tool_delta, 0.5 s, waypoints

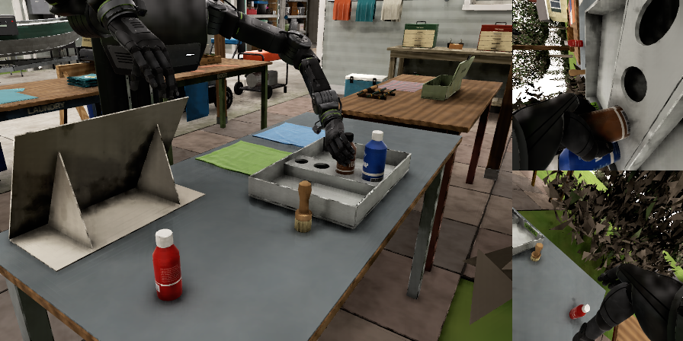R -180 120 679, 0 100 0, 82 0 -58, 81, tips 13 -10 103, 18 89 104, 3 89 105, -11 90 102, -24 88 86. L 258 376 1019, 62 68 -39, 53 0 85, 39, tips 13 -16 104, 16 -69 105, 3 -66 105, -10 -61 102, -23 -61 92. Base. Camera 1260, 0 37 93, 100 0 0

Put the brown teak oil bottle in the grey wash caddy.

R499500500 L503500502500500500486t499488498i500508500m500504500r500501500l499500500 B500500500
